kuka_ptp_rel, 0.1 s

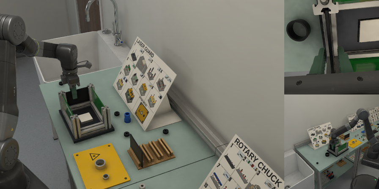R joints -29 37 84 0 59 49, 529 188 981, 0 0 -100, -35 -94 0, 22. Torso joints 477. Base. Camera -224 -1004 1923, 59 58 -57, 69 -72 -1

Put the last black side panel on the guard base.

PTP_REL {A1 -0.03, A2 -1.03, A3 -0.43, A4 0.00, A5 1.44, A6 0.03}
